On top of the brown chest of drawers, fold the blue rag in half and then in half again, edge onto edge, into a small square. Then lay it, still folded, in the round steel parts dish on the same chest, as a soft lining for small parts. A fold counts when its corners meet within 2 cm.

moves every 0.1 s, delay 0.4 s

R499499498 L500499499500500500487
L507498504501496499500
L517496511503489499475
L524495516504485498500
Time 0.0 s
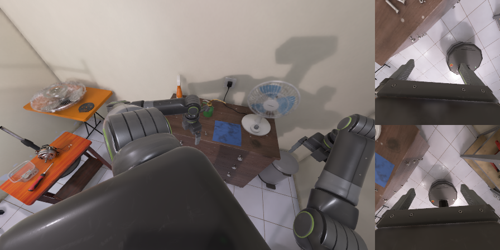C550 R616624304500600500547500412110e576594248 L506647355500600500547500412110e434594346

L527496518504485498472
L526496517504485497500
L525495516504485496488
L524495516505486496500
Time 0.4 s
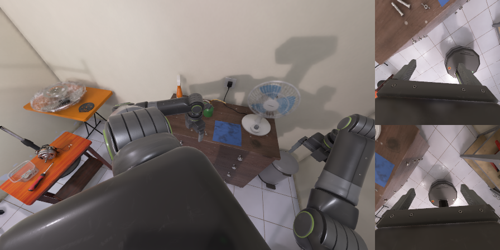C550 R616624304500600500547500412110e576594248 L512647359501600502557501418094e438598346

L524495516506486496488
L525495516505485496500
L526495517504485496487
L526495517504485496500
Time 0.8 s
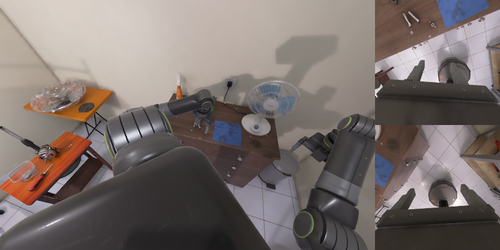C550 R616624304500600500547500412110e575594248 L523645367505599509574502433061e449605347

L526495517502485496486
L526495518501485497500
L526495518500485498500
L520496512500489498500
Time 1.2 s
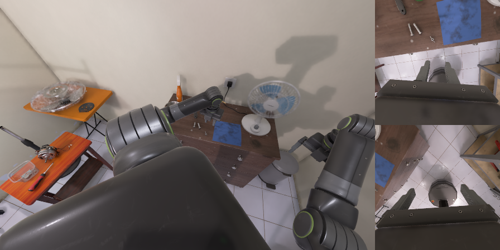C550 R616624304500600500547500412110e575594248 L535643376507598517588502452036e462610347

L508498504
L500498500501499499500
hold
hold
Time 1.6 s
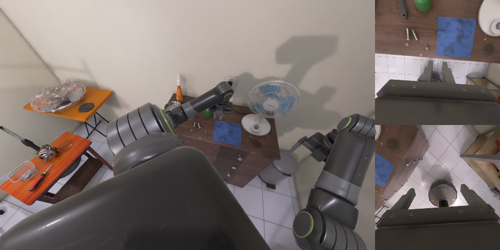C550 R615624304500600500547500412110e575594248 L547642384507598519596498473022e476612348

hold
hold
L500498497
hold
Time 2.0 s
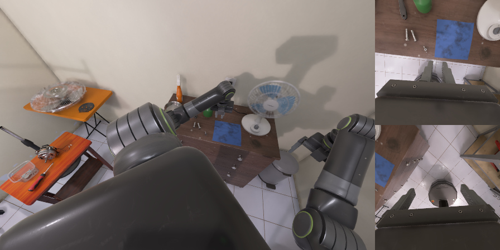C550 R615624304500600500547500412110e575594248 L548642384508598520597497476022e479612348

hold
hold
hold
R499500498 L500500499
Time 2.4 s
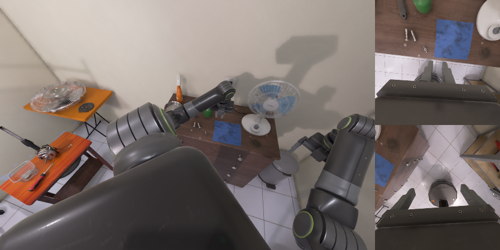C550 R615624304500600500547500412110e575594248 L548641384508598520597497475022e479612348

R499504498e503501501 L500503499e505504500
R499510498e503508501 L500509498e504511500
R500516498e503514501 L499516498e504518500
R500521499e502518500 L499521499e503521499
R499525499e501519500 L500524499e503523498
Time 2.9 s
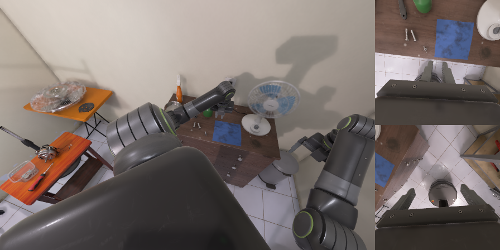C550 R615624304500600500547500412110e575594248 L548642384508598520597497475022e479612348

R499524498e501519500 L500523498e504522498
R499520498e502518500 L499520498e503521499
R499518498e503517501 L499518498e503520500
R499518498e503517501 L499518499e503520501
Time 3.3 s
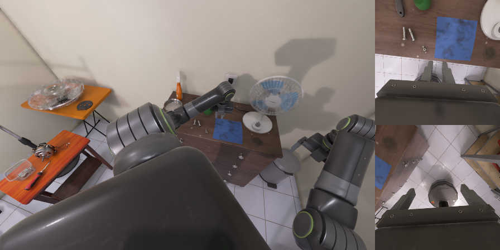C550 R615625304500600500547500412110e575593248 L548642384508598520597497475022e479611348

R500519498e503518501 L499519499e504520500
R500519498e503517501 L499519499e504520500
R499519498e502517501 L500519498e504520500
R499519498e502517501 L500519498e504520500
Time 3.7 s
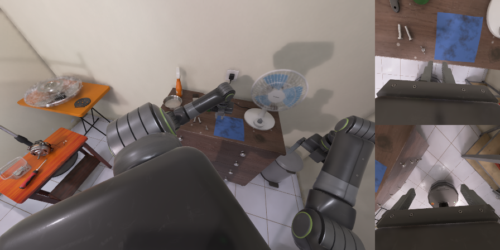C550 R615626304500600500547500412110e575594248 L548643384508598520597497475022e479611347

R499517498e503516501 L499516499e503519501
R499512498e504514502 L499511499e503516503
Re504507501 L499504499e504509503
hold
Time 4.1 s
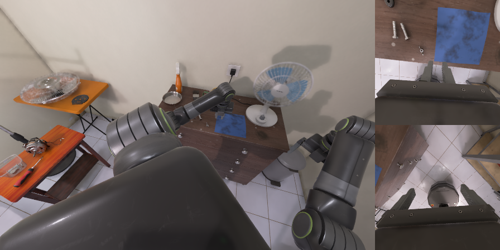C550 R615626304500600500547500412110e575594248 L548643384508598520597497475022e479611347

hold
R499501498
hold
L500501499
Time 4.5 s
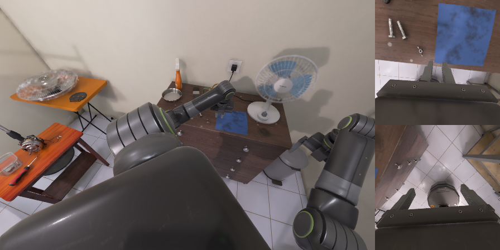C550 R615623304500600500547500412110e575594248 L548641384508598520597497475022e479611348

L501514500
L501531501
L501539502500501501500
L501540503
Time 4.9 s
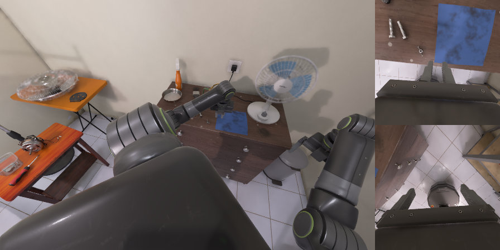C550 R615624304500600500547500412110e575594248 L548641384508598520597497475022e479612348

L501533502
L500524500
L500515499
L500510499
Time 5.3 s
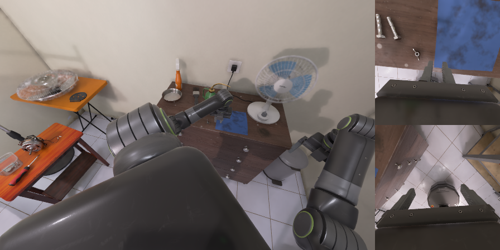C550 R615624304500600500547500412110e575594248 L549655386507598519597498474022e480616344

L499506498
hold
hold
hold
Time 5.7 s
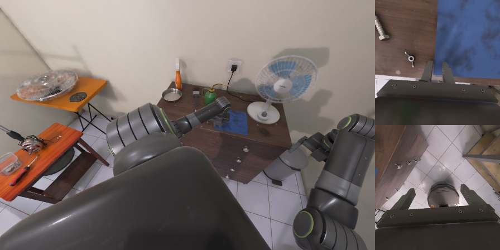C550 R615624304500600500547500412110e575594248 L549665386507598520597498474021e481619339

L499504499
L499503499499500500479
R500499499
hold
hold
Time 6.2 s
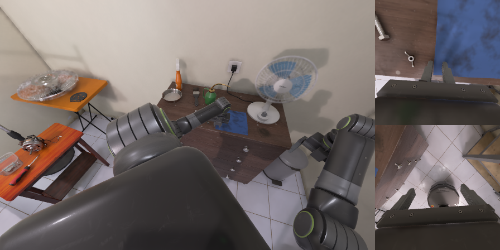C550 R616624305500600500547500412110e576594249 L549665387508598520597498474022e482619340

hold
hold
L499501498
L504490497
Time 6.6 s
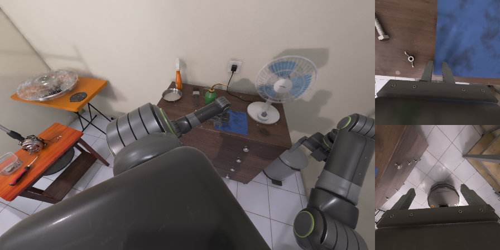C550 R616624305500600500547500412110e576594249 L549665387508598519597497474017e481619340

L511478495500500501500
L518471494
L521472492500499501500
L527475491
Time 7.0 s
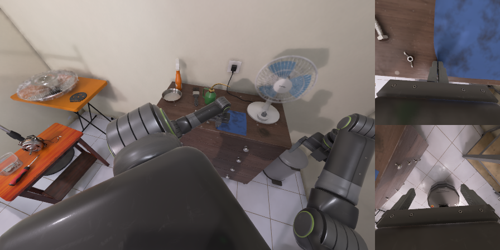C550 R615624305500600500547500412110e575594248 L550665386508598519597497474002e482619340

L533480490500499501500
L537488490501498501500
L538495489501498501500
L537504489
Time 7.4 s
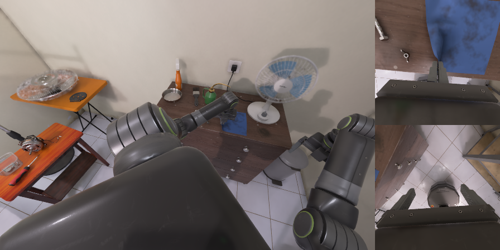C550 R615624304500600500547500412110e575594248 L557654384507598519597498475002e489617341

L535512489501499500500
L530516490
L525515492500499500500
L514509495
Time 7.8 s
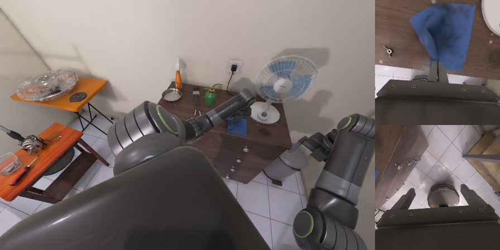C550 R615624304500600500547500412110e575594248 L572649380505598520597500477002e506616338

hold
hold
hold
hold
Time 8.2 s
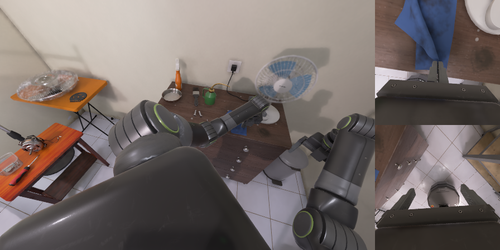C550 R615624304500600500547500412110e575594248 L586656376504598520598501479002e520613332

hold
hold
hold
L501506497500501500500
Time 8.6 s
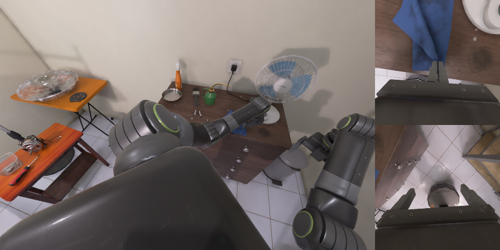C550 R615624304500600500547500412110e575594248 L588657376504598520598500479002e520613331

L503513495500502500500
L504516494501503500500
L504514494501503500522
L502508496
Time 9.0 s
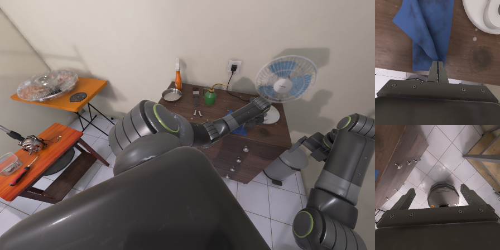C550 R615624304500600500547500412110e575594248 L588657376504598520598500478002e520613331

hold
hold
hold
hold
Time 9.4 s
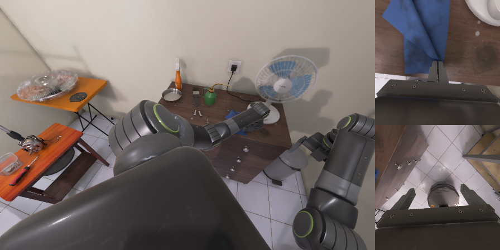C550 R615624304500600500547500412110e575594248 L589664374505598520597501475002e522614329

L499496499500499500500
L497482500500493500500
L496469502501487500500
L492473508501484500500
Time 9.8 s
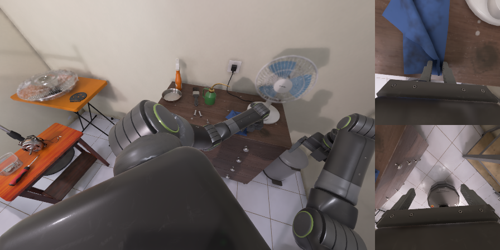C550 R615624304500600500547500412110e575594248 L590664374505598520597500475024e522614329

L488484513501483500500
L486491516501482499500
L486494518501482499500
L486495518501482500500
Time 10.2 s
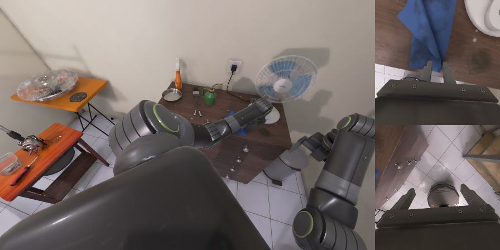C550 R615624304500600500547500412110e575594248 L588656375502598521599500488024e522613330

L486494517502482500500
L485494517502482500500
L485494517501482500500
L486494517501482500500
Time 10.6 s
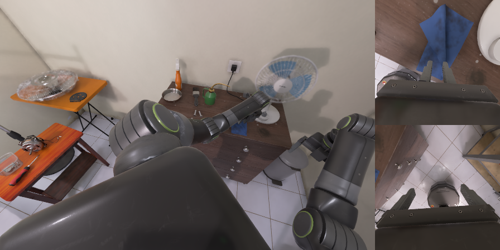C550 R615624304500600500547500412110e575594248 L582652384497597522599499516024e520610335

L486494517501482500500
L485494518501482500500
L486494516502484499500
L491496509501490500500
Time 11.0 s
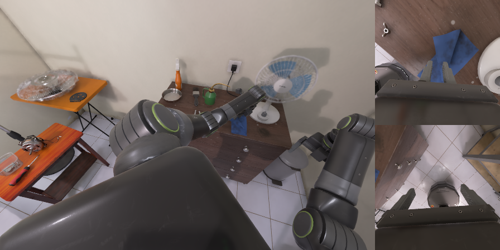C550 R615624304500600500547500412110e575594248 L576650392490597522590499543024e519607340

hold
hold
hold
hold
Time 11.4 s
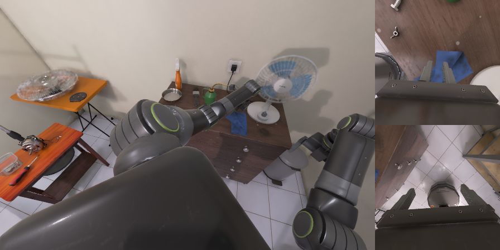C550 R615624304500600500547500412110e575594248 L570649400485597521577498564024e519602345

hold
L498498498
hold
hold
hold
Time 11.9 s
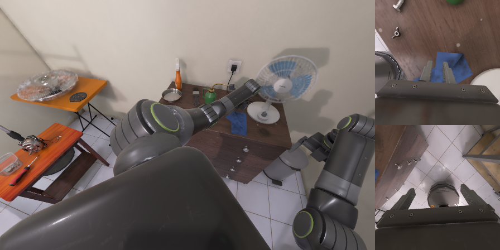C550 R615624304500600500547500412110e575594248 L570649400485597520576498565024e519601346

L498516504
L497533509501501499500
L497534508
L498526505
L499517501500500500500
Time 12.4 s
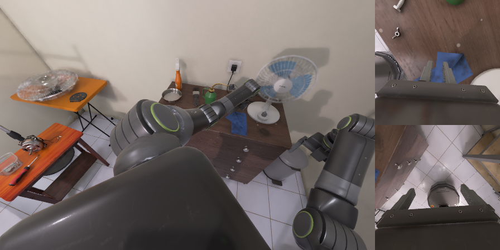C550 R615624304500600500547500412110e575594248 L570648400485597520576498565024e519601346

L498510498
L499503498501500500497
L498502497
L498502497500500500476
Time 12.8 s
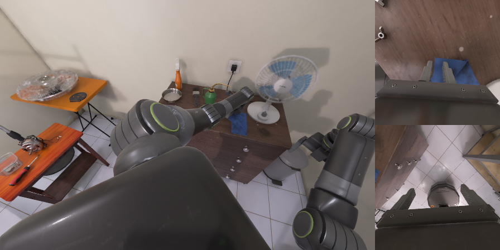C550 R615624304500600500547500412110e575594248 L569662404485597521576498565024e521600345

hold
hold
hold
hold
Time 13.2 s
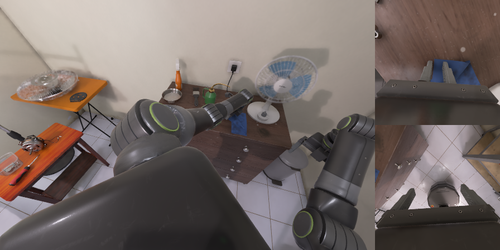C550 R615624304500600500547500412110e575594248 L570665405485596522576497565024e523600345

hold
L501496498500504500500
L507483500503510500500
L513474503506514500500
L514477502506515500500
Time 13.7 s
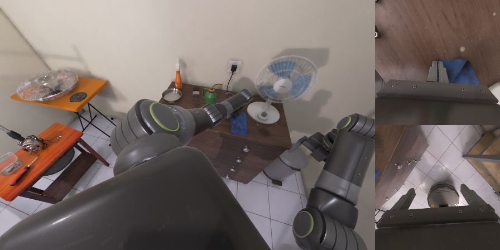C550 R615624304500600500547500412110e575594248 L570665404486597522576497564002e522600345

L515483502506516499500
L515487503507517499500
L514490503507516499500
L513493502507516499500
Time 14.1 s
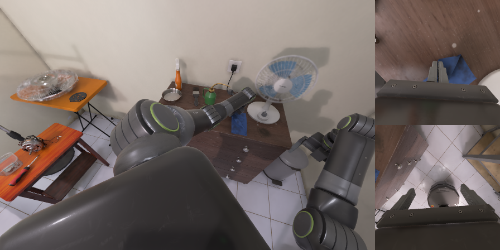C550 R615624304500600500547500412110e575594248 L573659405489595528584494554002e521601344

L512495502507517499500
L510496501507517499500
L509497501507516499500
L508499501507516499500
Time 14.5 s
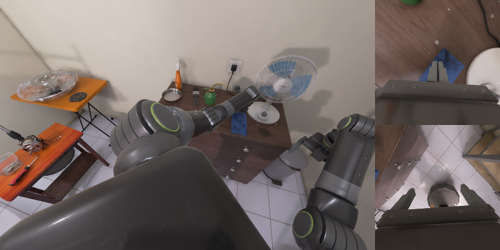C550 R615624304500600500547500412110e575594248 L580653407498592538595489530002e521603343

L508501501507516499500
L508502501506516499500
L512504502506515499500
L518507504505512499500
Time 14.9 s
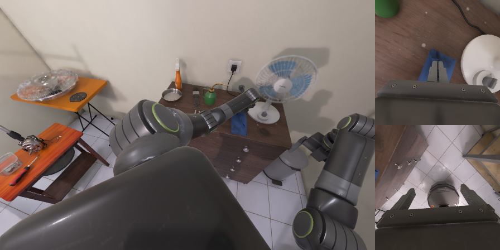C550 R615624304500600500547500412110e575594248 L585652408511588547599486504002e518607341

L517506503503507499500
L508502501501503499500
hold
hold
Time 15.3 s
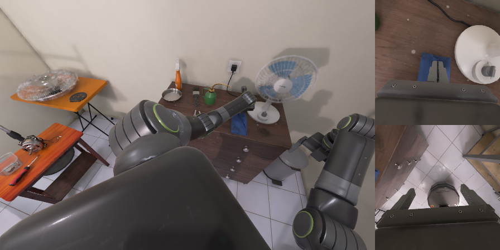C550 R615624304500600500547500412110e575594248 L590654410524583551597486478002e516609340

hold
hold
L503505499
L507511500
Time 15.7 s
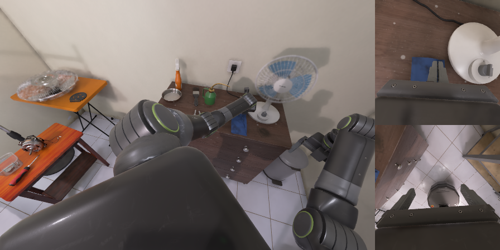C550 R615624304500600500547500412110e575594248 L594656411528581551595485471002e519607340

L509513501
L508511501500499500522
L503505499
L500500498
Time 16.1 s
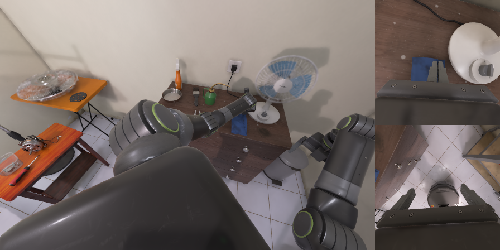C550 R615624304500600500547500412110e575594248 L595657411528581551595485471002e520607340

hold
hold
hold
L498495497501501500500
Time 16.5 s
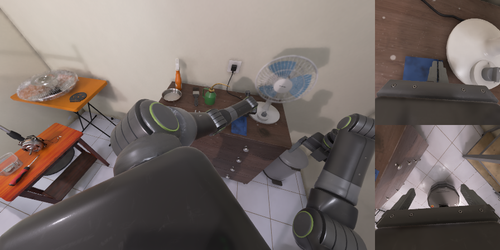C550 R615624304500600500547500412110e574594248 L598662412527581551595486472002e526602339

L496483491501503501500
L492471485500506503500
L490476479500511505500
L489487476500515507500
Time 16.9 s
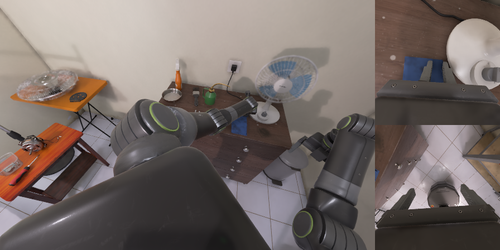C550 R615624304500600500547500412110e575594248 L599663412527581551595485472024e526602339

L489494477499517508500
L491495479499517508500
L491496479500516508500
L492496480500516507500
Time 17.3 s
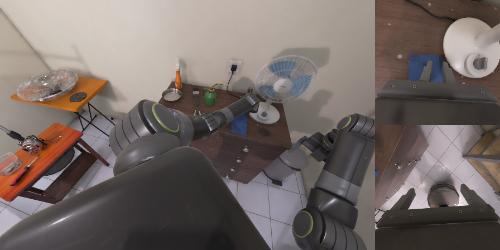C550 R615624304500600500547500412110e575594248 L596654407529582549592490463024e519609339

L493496481499517507500
L492496483499517508500
L493496484500516508500
L494496484500516508500
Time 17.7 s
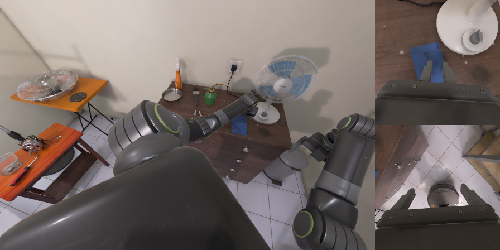C550 R615624304500600500547500412110e575594248 L592652397530586541580500441024e512613337

L494497484500516507500
L494497485499516507500
L493497486499516508500
L494496486500517508503
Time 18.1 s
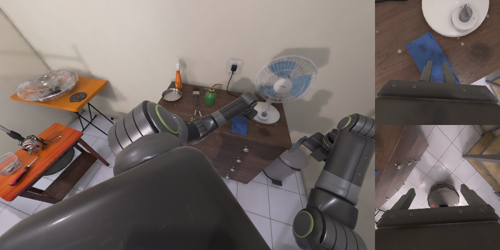C550 R615624304500600500547500412110e575594248 L589651390530590533562508422024e509615337

L494497485500517507500
L494496485500516507500
L494496485500516508500
L495496485499516508500
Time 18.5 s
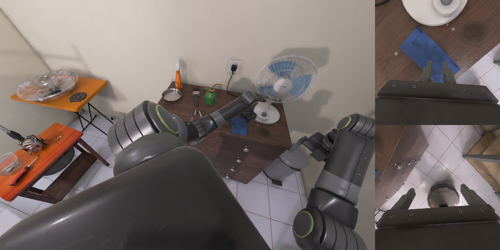C550 R615624304500600500547500412110e575594248 L586649383526594524536514408024e508616337

L494496485499516507500
L493497485500516507500
L493497485500516508500
L494496486500515507500
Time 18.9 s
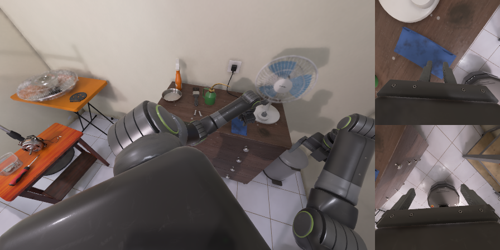C550 R615624304500600500547500412110e575594248 L584649378521596519512517402027e509616336

L497497491500509504500
L498499496
hold
hold
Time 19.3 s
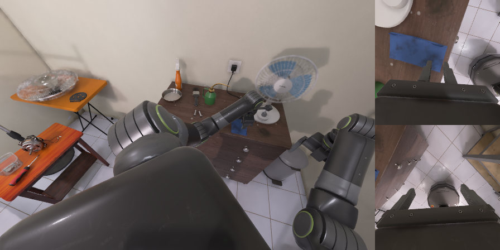C550 R615624304500600500547500412110e575594248 L581647372514598514486516402027e510616334

L500499499500500500500
hold
L500509501498500502500
L499527504495501506500
L498536506494502508500
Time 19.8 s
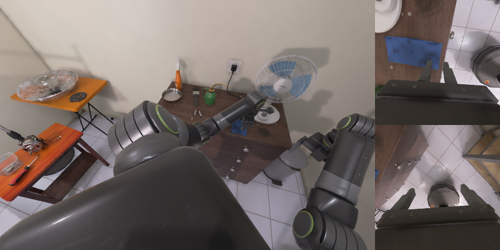C550 R615624304500600500547500412110e575594248 L580647369511599513477515404027e511617333

L499534505495501506500
L499526502497500503500
L499515499
L499507498
